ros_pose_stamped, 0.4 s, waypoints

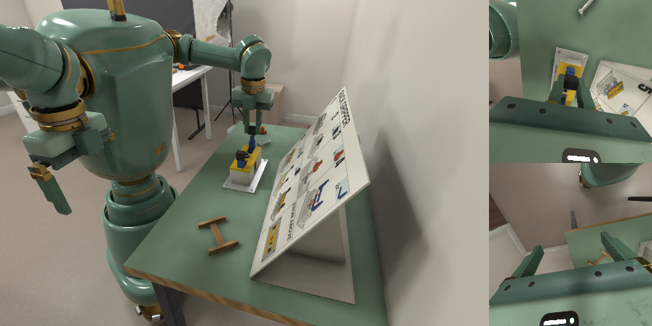R 287 -379 973, 0 0 -100, 0 100 0, 110. L 480 22 926, 0 0 -100, 100 -1 0, 24. Base. Camera 659 -643 1254, -25 80 -55, 96 29 -1
right_pose: {position: {x: 0.2869, y: -0.3790, z: 0.9726}, orientation: {x: 0.000, y: -1.000, z: 0.000, w: 0.001}}
right_gripper: {position: 0.1100}
left_pose: {position: {x: 0.4801, y: 0.0215, z: 0.9263}, orientation: {x: -0.709, y: -0.705, z: 0.000, w: 0.000}}
left_gripper: {position: 0.0236}
base: {forward: 0.0000, left: 0.0000, turn_left: 0.000}

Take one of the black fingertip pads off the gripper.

right_pose: {position: {x: 0.2869, y: -0.3786, z: 0.9728}, orientation: {x: 0.000, y: -1.000, z: 0.000, w: 0.000}}
left_pose: {position: {x: 0.4806, y: 0.0214, z: 0.9310}, orientation: {x: -0.709, y: -0.705, z: 0.000, w: 0.000}}
left_gripper: {position: 0.0000}
base: {forward: 0.0002, left: -0.0005, turn_left: -0.001}
